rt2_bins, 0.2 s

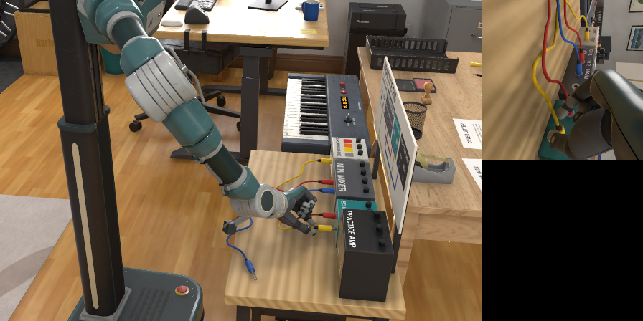R 535 -222 39, 72 13 -68, -11 99 7, 8, tips 15 30 124, 15 63 126, 7 43 74, -10 40 66, -21 39 60. Base. Camera 553 -1352 832, -14 86 -49, 98 17 2

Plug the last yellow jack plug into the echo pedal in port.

0 129 128 128 128 128 128 251 128 129 128 128 126 128 128 128 128 128 128 128 128 128 128 128 128 128
